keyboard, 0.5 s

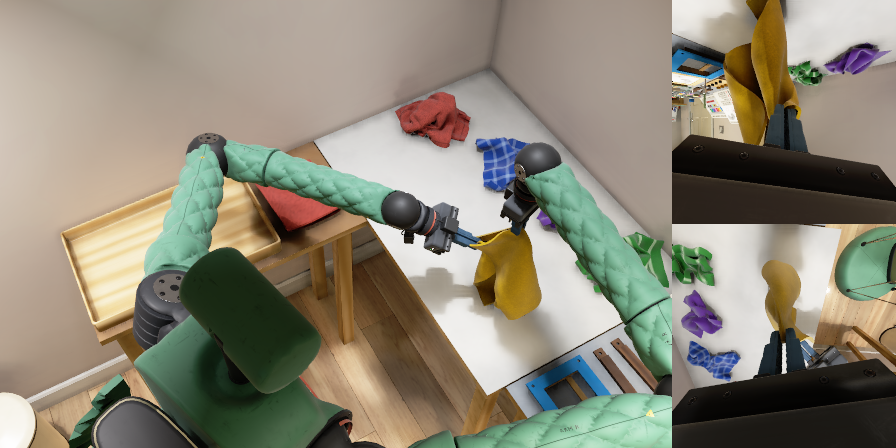R 350 1279 880, 0 100 0, -70 0 -71, 7. L 278 1423 935, 86 50 -12, 26 -23 94, 3. Base. Camera 1620, -3 82 57, 100 4 0

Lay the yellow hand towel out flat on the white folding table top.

R> f1 x6 L> a19 f7 w16 e4 z35
